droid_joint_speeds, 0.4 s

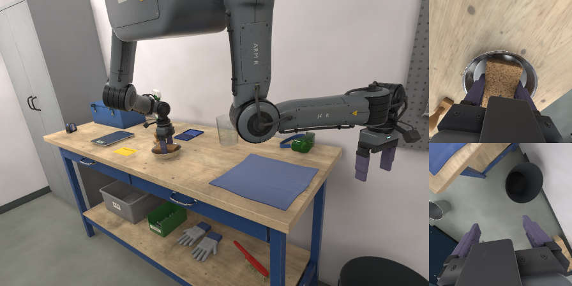R joints -4 -5 33 101 -30 -95 -78, 360 -391 150, 0 0 -100, 96 -26 0, 94. L joints -19 6 43 85 -50 -68 -49, 206 488 38, 0 0 -100, -82 -57 0, 61. Torso joints 757. Base. Camera -385 -606 528, 59 72 -37, 75 -66 -8

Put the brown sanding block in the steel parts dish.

[0.00, 0.03, -0.16, -0.03, 0.00, 0.01, 0.08, 0.00, 0.02, -0.06, 0.09, 0.09, -0.13, -0.09, 0.04, 0.19, 0.000, 0.000, 0.000, 0.000]
